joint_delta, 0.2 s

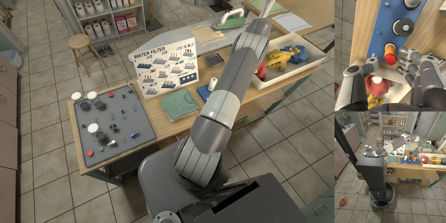R joints 54 67 -5 47 -17 78 -99, 477 -624 146, 1 -1 -100, 95 33 1, 41, tips 0 -33 176, 30 30 178, 0 32 179, -30 30 178. Torso joints 902. Base. Head -26 60. Camera 0 127 895, 45 -22 -87, -44 -90 0

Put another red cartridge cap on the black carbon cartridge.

R500500500500500500500501t500500500i500501500m500500500r500501500 B500500500
